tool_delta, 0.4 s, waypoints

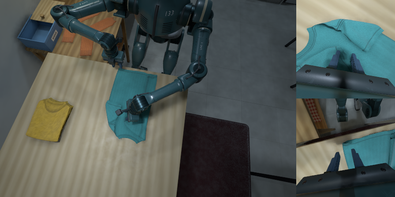R -153 815 494, 7 100 -1, 98 -7 -19, 36. L -84 858 201, -36 93 -4, -13 0 99, 34. Base. Camera 884, 4 94 33, 100 -4 0

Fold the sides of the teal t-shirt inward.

L521509508500501500500 B500500500
